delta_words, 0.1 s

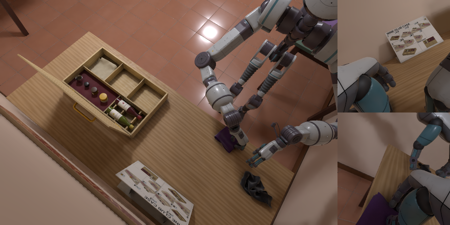R 547 1356 396, 0 100 0, 66 0 -75, 19, tips 21 39 153, 30 78 154, 6 78 154. L 604 1268 279, -34 93 -11, 63 31 71, 70, tips 21 -13 153, 30 -103 155, 5 -103 155. Base. Camera 2197, 7 91 40, 100 -8 0

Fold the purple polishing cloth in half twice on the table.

R right 2 down 3 near 2 tipright 1 close 19t504532487i500480493m500489496 L right 1 near 1 open 1t500500500i500500500m500500500 B500500500
